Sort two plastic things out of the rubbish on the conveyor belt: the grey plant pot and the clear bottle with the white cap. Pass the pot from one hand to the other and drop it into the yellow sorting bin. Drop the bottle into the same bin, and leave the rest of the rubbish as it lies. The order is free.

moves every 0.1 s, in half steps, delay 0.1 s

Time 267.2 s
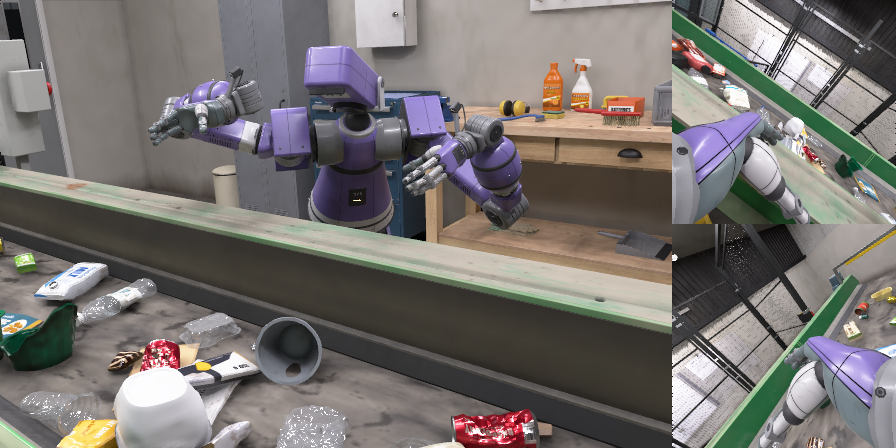C518 R409548590485531406401500516096t515488623i521606624m504606625r487607622e387552676 L535581593410543509507494600096t515512623i521394624m504394625r487393622e605620651

hold
Rt500499499i500502499
Rt500492497i500509496m500505498r500503499
Rt498485492i500514492m500514492r500510495
Rt499480488i500524485m500516489r500514491
Rt500483487i500518486m500515488r500520485
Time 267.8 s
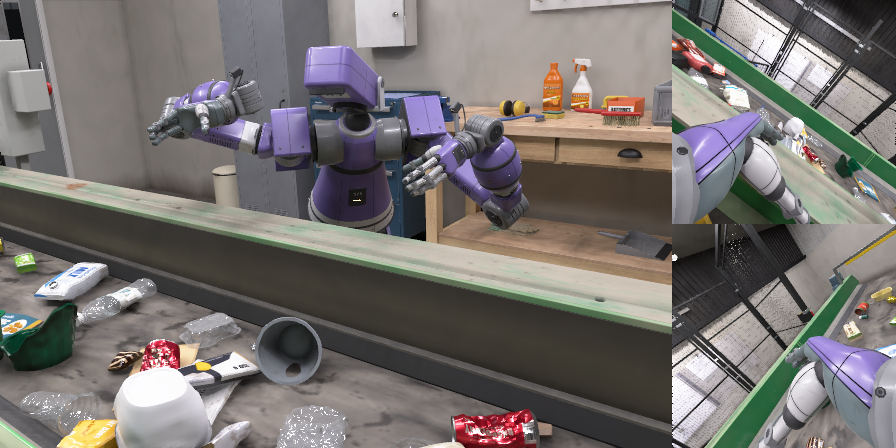C518 R409548590485531406401500516096t515481620i521611622m504612623r487610620e387552676 L535581593410543509507494600096t515512623i521394624m504394625r487393622e605620651

R500500500t500491491i500513488m500512490r500514488
Rt501496494r500509492
hold
Rr500502499
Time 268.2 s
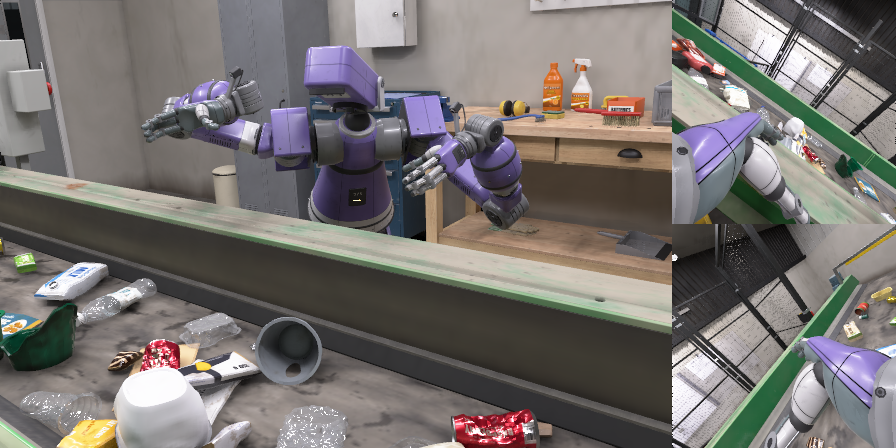C518 R409548590485531406401500516096t514464607i521629608m504629609r487629606e387552676 L535581593410543509507494600096t515512623i521394624m504394625r487393622e605620651

R499502499
R496508496499502493500
R489518491499502482500e496514499
R482530484499504473500e494520497
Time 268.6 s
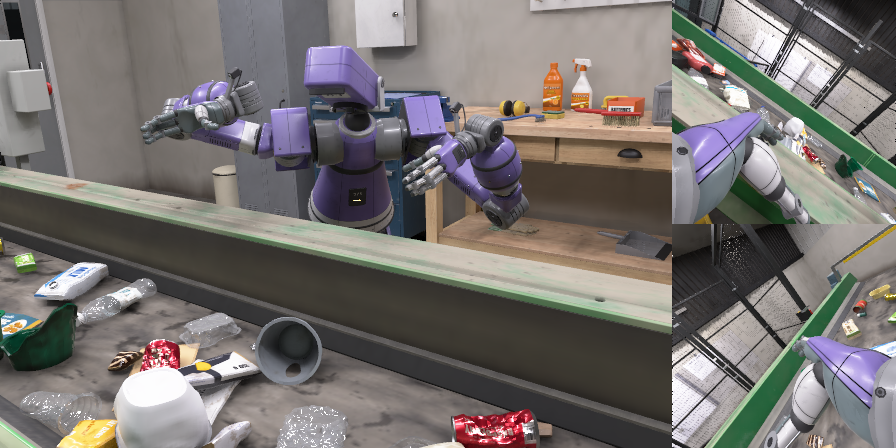C518 R409550590486531406401504516096t515464606i521630607m504630609r487631605e386552676 L536581593410543509507494600096t515512623i521394624m504394625r487393622e605620651

R477542477499506462500e493526493
R473558470496510450500e492536489
R475570463496512439500e490546484
R479582459497514432500
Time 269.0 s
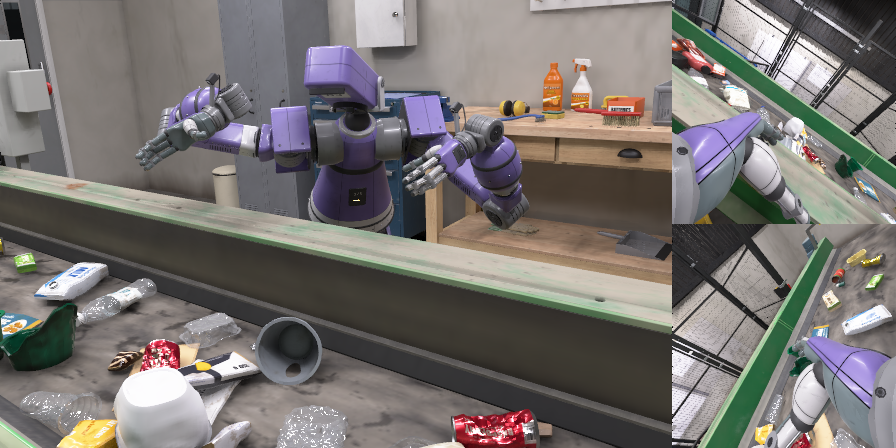C518 R404560584491533406408534521096t515464606i521630607m504630609r487631605e385558675 L536581593410543509507494600096t515512623i521394624m504394625r487393622e605620651

R489596452497518424500
R503602449499524419500e496556465
R518610445502528414500e503562452
R535614439506530412500e509558446 Le499500499
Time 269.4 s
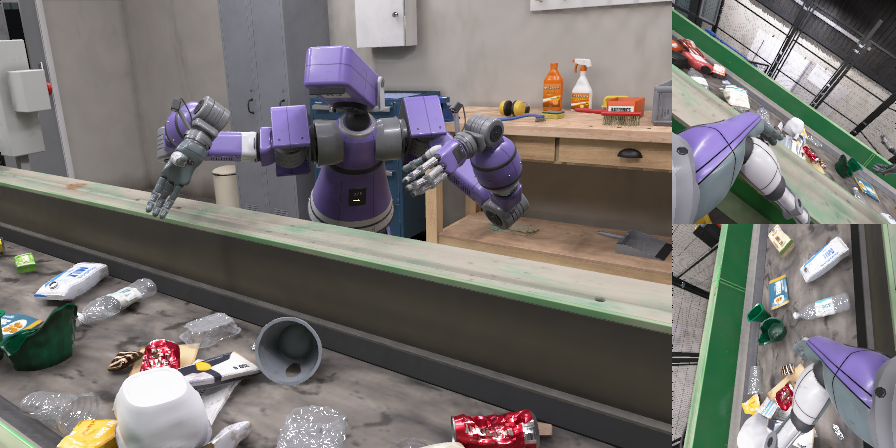C518 R404584572496535406454583532096t515464606i521630607m504630609r487631605e384572666 L536581593410543509507494600096t515512623i521394624m504394625r487393622e605620651

R552612439511532415500e514550438
R569604436514538415500e521542431
R582598441520540421500e526536432
R591586444524542425500e531526429
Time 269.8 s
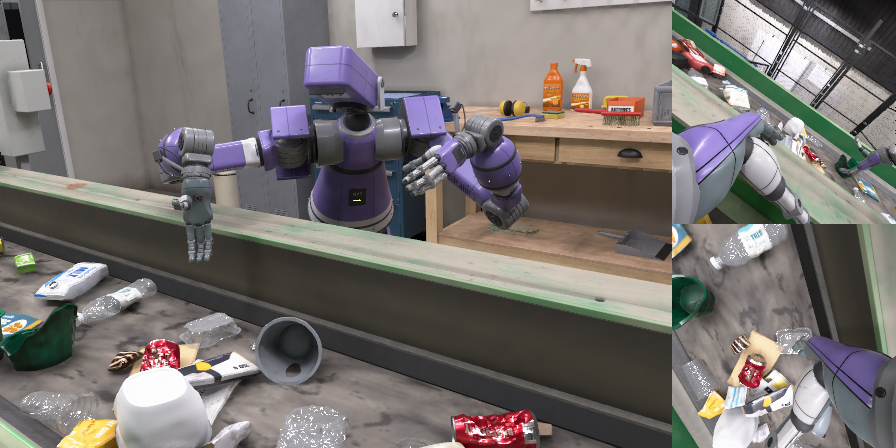C518 R417607559496547412520587545096t515464606i521630607m504630609r487631605e388582652 L535581593410543509507494600096t515512623i521394624m504394625r487393622e605620651

R593572449527544434500e535512428
R593560452530544442500e538500431
R591548455530544451500e541492434
R584536456530546456500e544486436
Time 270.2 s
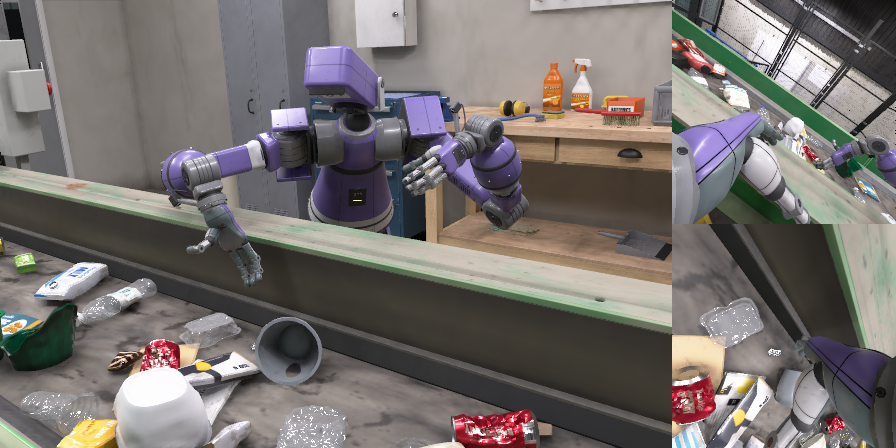C518 R435620550494564423564562546096t515464606i521630607m504630609r487631605e394583641 L535581593410543509507494600096t515512623i521394624m504394625r487393622e605620651

R571524461530544465500e545482441
R561514462525544472500e543474449
R548506466520540477500e538472456
R538498468516536482500e534472466
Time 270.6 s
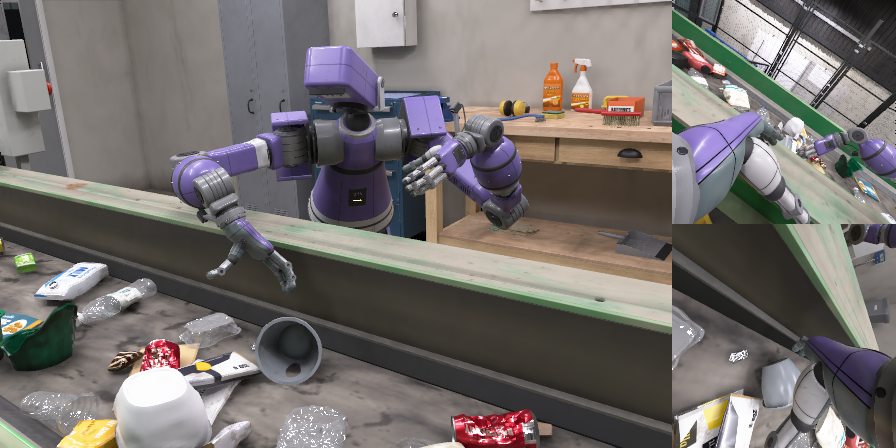C518 R449625542489580441589535530096t515464606i521630607m504630609r487631605e404579628 L536581593410543509507494600096t515512623i521394624m504394625r487393622e605620651

R530494470514534486500e533472470
R523492475511530489500e528476475
R514492480507522493500e521482482
R509492486503514494500e513484490
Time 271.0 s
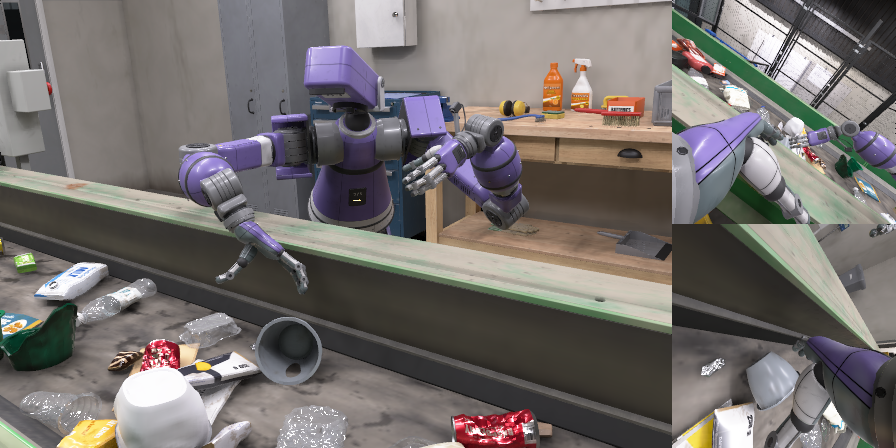C518 R455624536485587452597523510096t515464606i521630607m504630609r487631605e411574621 L536581593410543509507494600096t515512623i521394624m504394625r487393622e605620651

R503496492501508496500
R501498496501504499500
hold
hold
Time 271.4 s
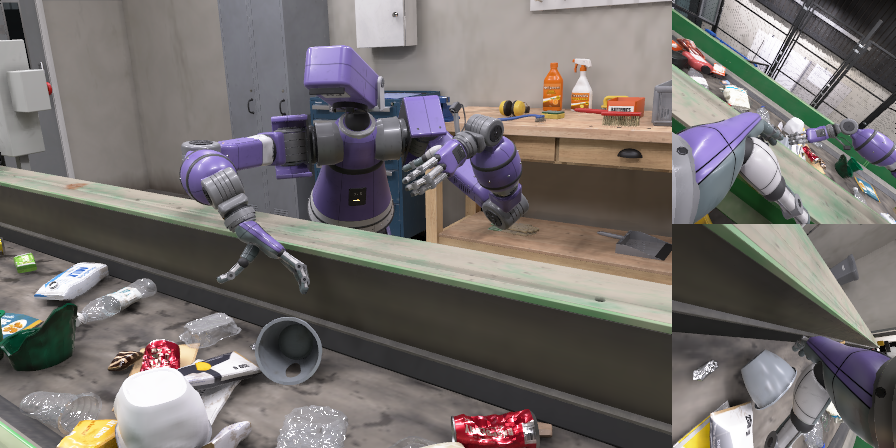C518 R456623535484588455598521505096t515464606i521630607m504630609r487631605e413571620 L536581593410543509507494600096t515512623i521394624m504394625r487393622e605620651

hold
R513504507499500499500t500504505i500494505m500495504r500494505
R527512516499502496500t500510509i500488509m500489509r500488509
R541528521497502489500t500511509i500487510m500488510r500487510
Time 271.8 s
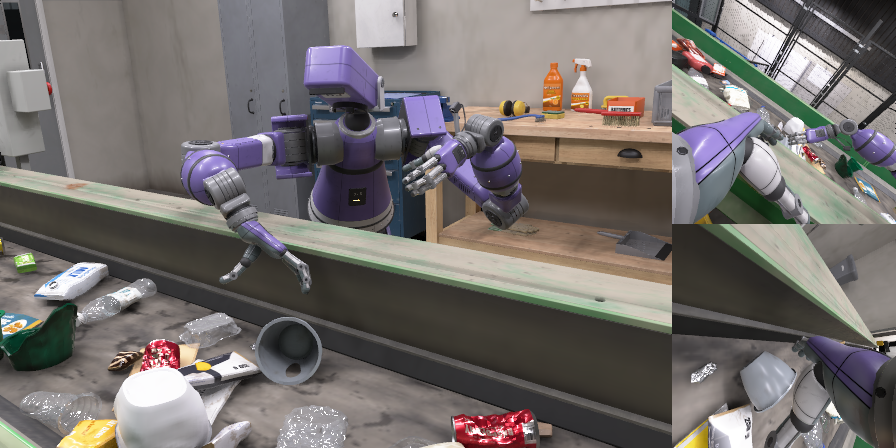C518 R457624536484588454598520505096t515466609i521627610m504628611r487628607e413572620 L535581593410543509507494600096t515512623i521394624m504394625r487393622e605620651

R548542520497504483500t500510507i500495504m500495504r500495504
R545556509499504482500t500506504i500495503m500495503r500496503
R537566497497504483500t500499500i500499500m500499500
R525572483497502489500t500493496i500498502m500498502
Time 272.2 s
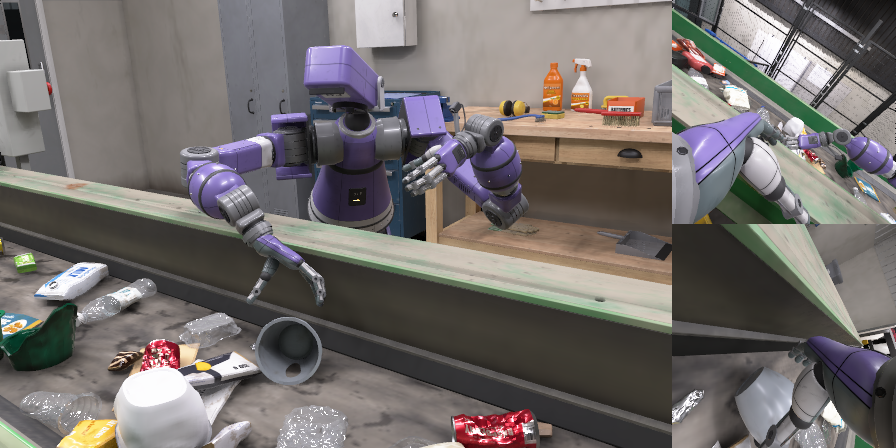C518 R467634538493588453600509502096t515478617i521617617m504618618r487618615e411576621 L535581593410543509507494600096t515512623i521394624m504394625r487393622e605620651

R513572476t500499499i500499501m500498501
R509564475t500504502i500501500m500501500
R504548479t500505502i500499500m500499500r500496503
R500530486t500501500i500497502m500498502r500498501
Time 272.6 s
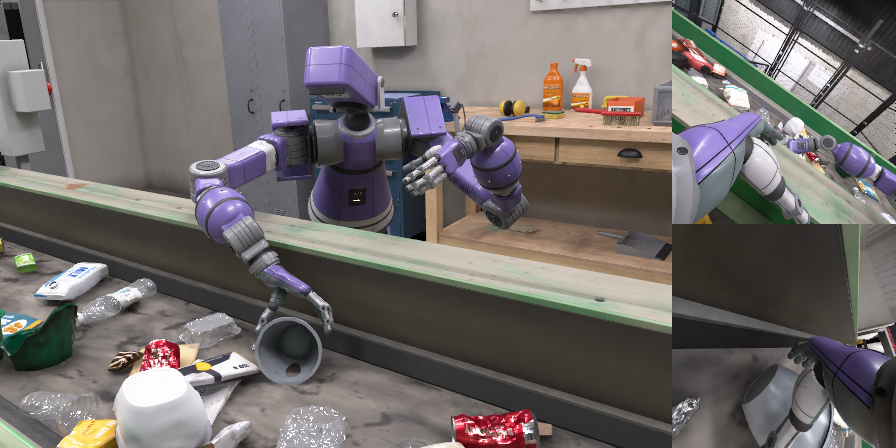C518 R470649533496588453600506501096t515477617i521617618m504617619r487616616e418586617 L535581593410543509507494600096t515512623i521394624m504394625r487393622e605620651

R499518490t500504502i500495503m500495503r500495503
Ri500495503m500495503
Ri500496502m500496502
Rt500502501
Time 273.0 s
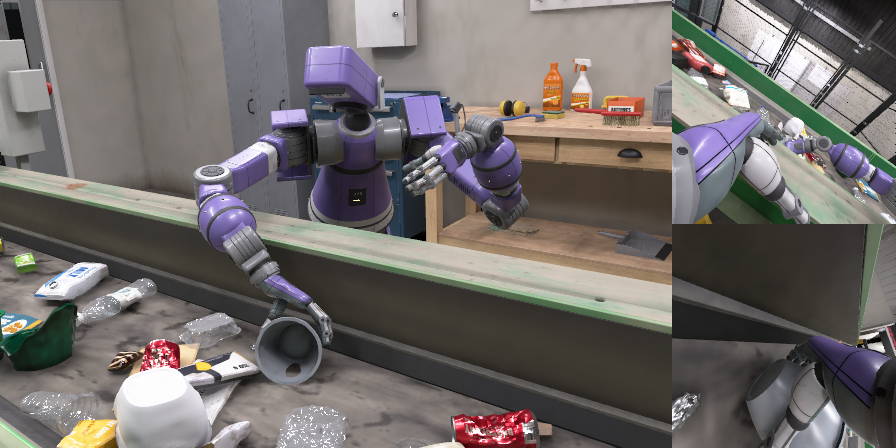C518 R470651532496588452600506501096t515481619i521611621m504612622r487611619e419588616 L536581593410543509507494600096t515512623i521394624m504394625r487393622e605620651

Rt500507504i500494504m500493503r500494502
Rt500510505i500490504m500488503r500488502
Rt500511504i500490503m500489502r500489502
Rt500512502i500491501m500489500r500490501
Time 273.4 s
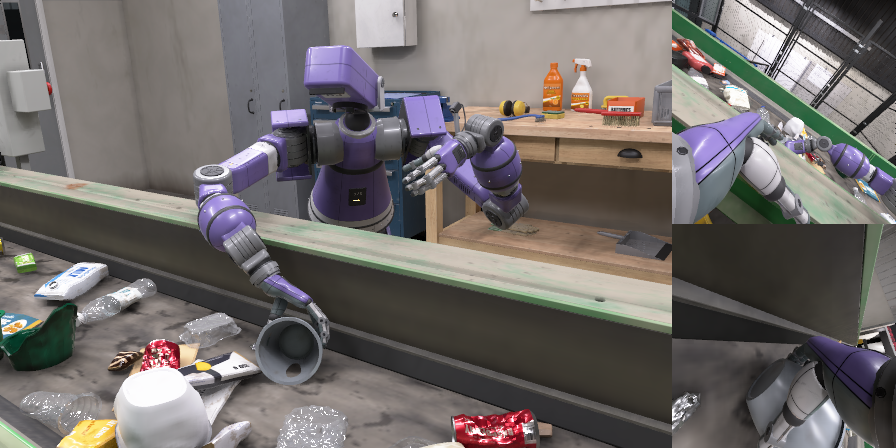C518 R470651532495588452600506501096t515488623i521601625m504602625r487603621e419588616 L536581593410543509507494600096t515512623i521394624m504394625r487393622e605620651

Rt500499500i500491500m500501500r500499501
Rt499497499i500494500m500501500
Rt499501500i500499500m500498500r500498500
Rt500509502i500499501m500496500r500499500
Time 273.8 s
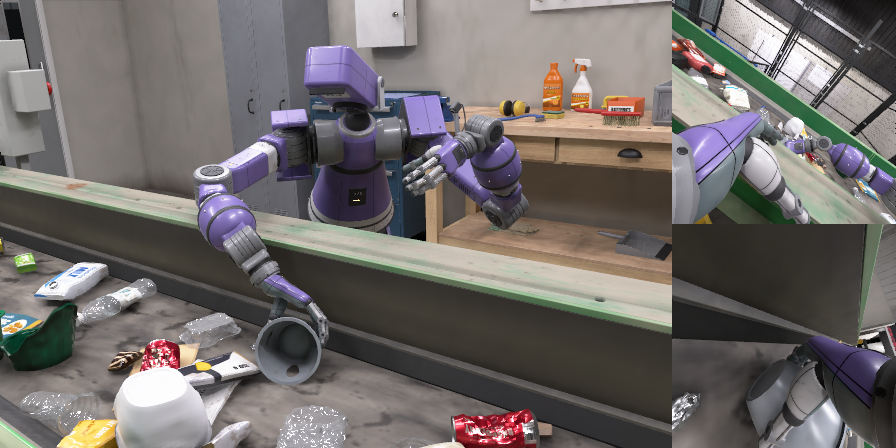C518 R470651532496588452600506501096t515484622i521595625m504601625r487602622e419588616 L536581593410543509507494600096t515512623i521394624m504394625r487393622e605620651

Rt501513503i500498501m500495500
Ri500496501r500498501
R500502500t500509503i500494501
hold
Rt499507502
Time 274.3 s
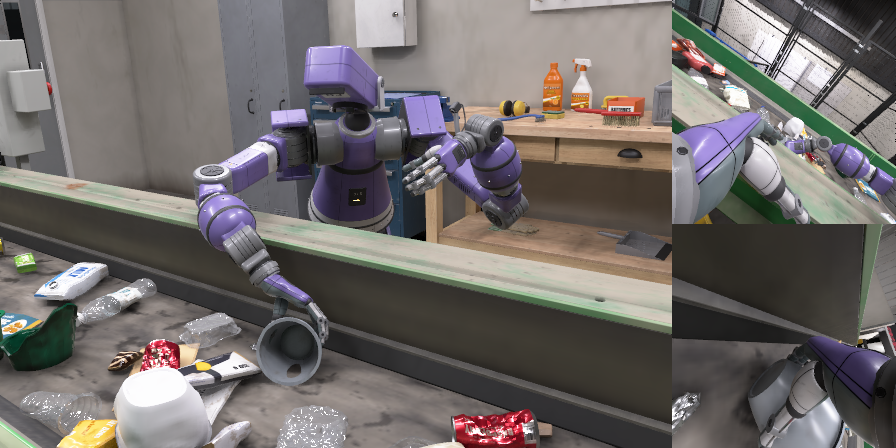C518 R470651532495588452600506501095t516489623i521597625m504601625r487602622e419588616 L536581593410543509507494600096t515512623i521394624m504394625r487393622e605620651

Rm500495501
hold
R500492500 L499498496t500495501i500505501m500506500r500506500
R500476500 L494496489496502499500t500489501i500511501m500511500r500511500
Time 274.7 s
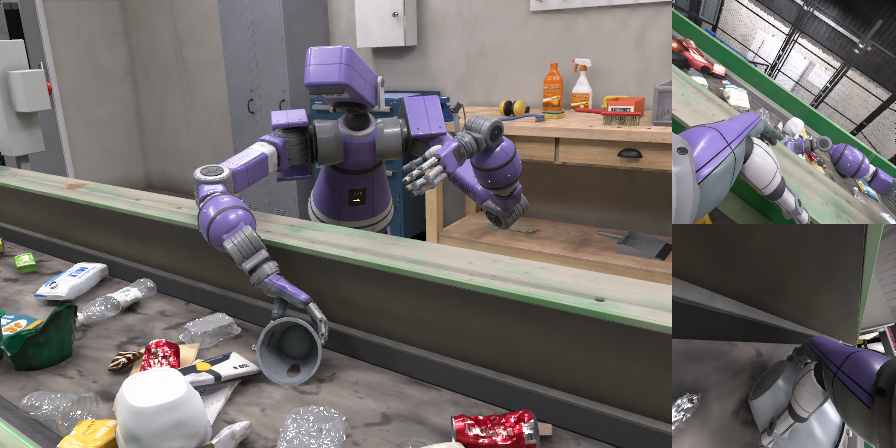C518 R470651532496588452600506501092t515491623i521595626m504599626r487601622e419588616 L536581593410543509507494600096t515512623i521395624m504394625r487393622e605620651

R501448501t500508502i500493500m500493499 L489492477490506496500t500489501i500512501m500512500r500512500
R503414506t500511503i500492500 L483486463483510494500t500487500i500512500m500512500r500512500
R504392510501496499500 L480482458477512494500t500488500i500511500m500512500r500512500
R507388516501488499500 L480484460476512493500t500488500i500511500m500512500r500512500
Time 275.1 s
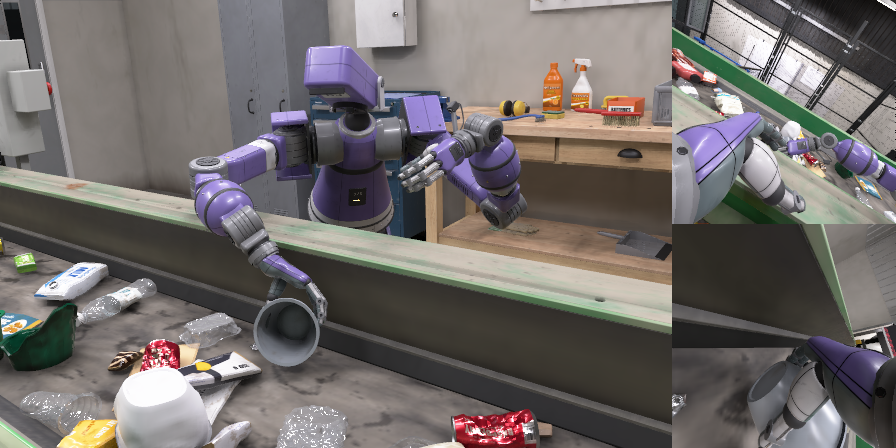C518 R470638533496588452600506501091t516489623i521593625m504596625r487600622e417582617 L533579587412546510513502599072t515497624i521410626m504409625r488409622e603619646

R511392520501476499500 L482484465476512493500t500488500i500511500m500512500r500512500
R513402524504466499500e508462494 L483486469476514493500t500494500i500502500m500501500r500505500
R514410528504458499500e516466490 L483486472476514493500t501481497i500510499m500504499r500504500
R517422531501454499500e518472490 L483488475479514493500t500499500i500503500m500503500r500502500
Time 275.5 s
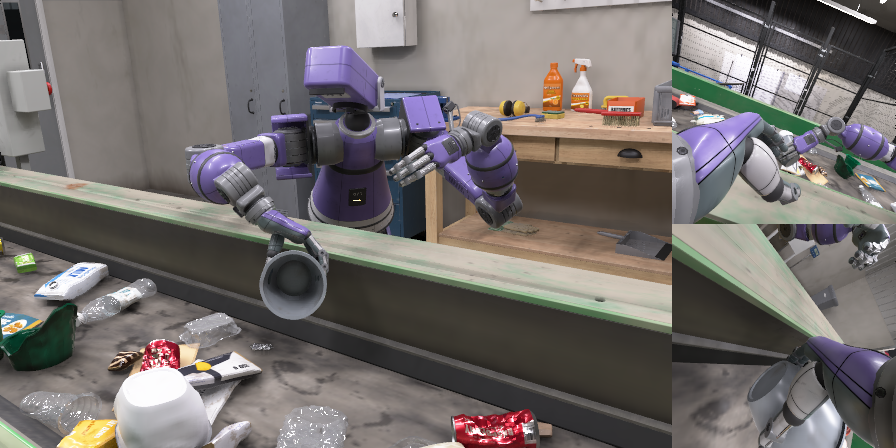C518 R473613538508589454597505525090t516490624i521593625m504597625r487600622e416572617 L529576579416554510525521595047t515482624i521421625m504419625r488421622e597615638

R520434534499452496500 L483488477479514493500t500494499i500506499
R521440535496450496500 L483488477476516493500t499506501i500499500
R524448538494450497500 L482490479476516493500m500501500r500501500
R525456540492450497500 L483490480479516493500
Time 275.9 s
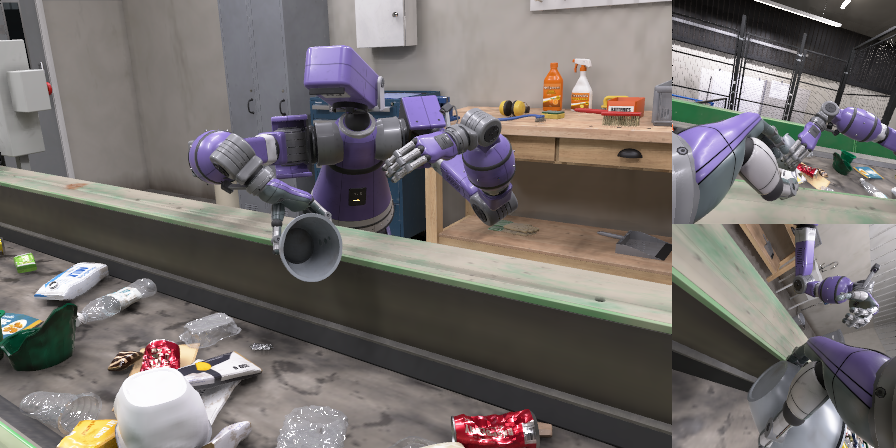C518 R478601545524587457584503554090t516490624i521593625m504597625r487600622e419569616 L525574575420559511536533587040t515480624i521425625m504423625r488422622e593612634

R527462541490450496500 L483490480479518493500
R530468544489450494500 L482488482479518493500
R532474547484450493500 L480488483479518493500
R535478550482452493500 L480488483479518493500
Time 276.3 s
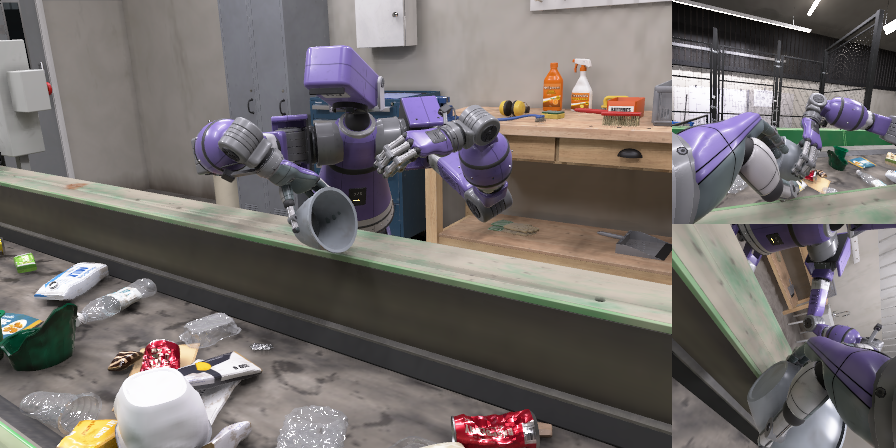C518 R484593554541583462560507580090t516490624i521593625m504597625r487600622e422567614 L522572571425565511548543576043t515482624i521424625m504423625r488423622e589608629

R540484554480454491500 L479488482479520493500
R542492557479456493500 L477488483480520494500
R547498558479458493500 L476488484482518493500
R545502554482468493500 L477490486484516493500
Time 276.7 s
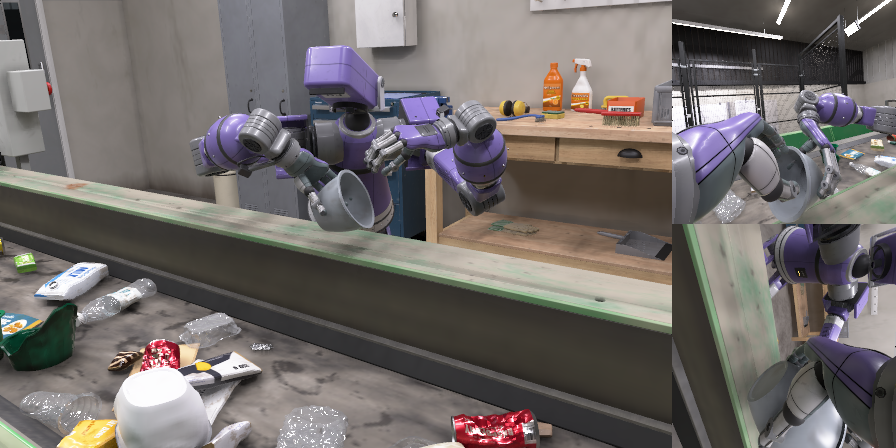C518 R494590566558574466530519593090t516490624i521593625m504597625r487600622e421567615 L517569567430570512561551561043t515482624i521424625m504423625r488423622e583602624

R540506545486476494500 L480490489487512496500
R527506530492486497500 L484494493492508497500e492482492
R518504518497492497500e499498501 L490496496e500486494
L497498497499502499500
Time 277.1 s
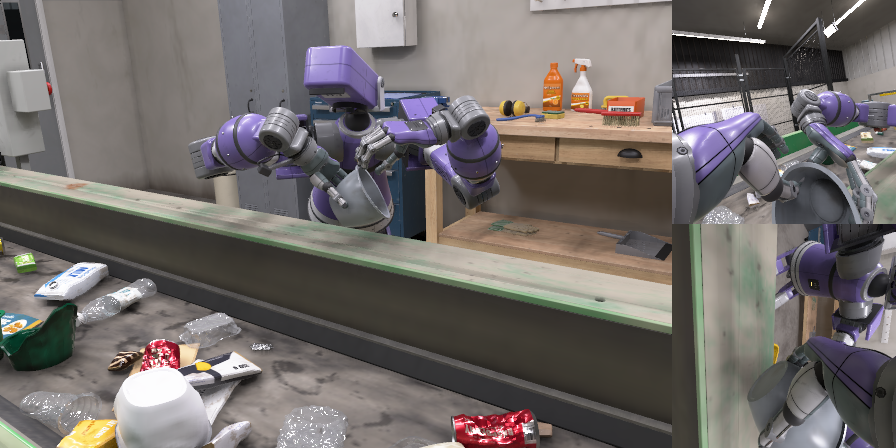C518 R501591575565569469517527595090t516490624i521593625m504597625r487600622e420569615 L513568565433573512568553551043t515482624i521424625m504423625r488423622e579597621

hold
R499500499500500500500
Rt500510503m500494501
L497506500500498503500t500499500r500503500
